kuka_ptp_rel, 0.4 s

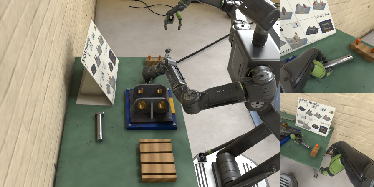R joints 96 105 -79 103 115 -69 6, 362 -467 1037, 0 43 -90, 100 0 0, 41, tips 15 8 124, 15 85 126, 6 43 74, -10 40 66, -21 40 59. L joints 70 1 -82 81 42 -56 81, 496 -205 865, -12 -45 -89, -97 24 0, 9, tips 16 -29 124, 15 -62 125, 6 -44 71, -10 -40 62, -21 -40 56. Torso joints 370. Base. Camera 646 1501 2072, -4 -79 -61, -100 3 3

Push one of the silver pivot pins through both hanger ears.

R: GRIP(41.1)
L: PTP_REL {A1 1.02, A2 0.10, A3 -0.73, A4 0.13, A5 0.78, A6 0.24, A7 0.61}
L: GRIP(0.0)
L: SET_middle({middle_x 0.1, middle_y -0.2, middle_z -3.4})
L: SET_ring({ring_x 0.1, ring_y 0.0, ring_z -3.3})
L: SET_little({little_x 0.2, little_y -0.8, little_z -2.8})
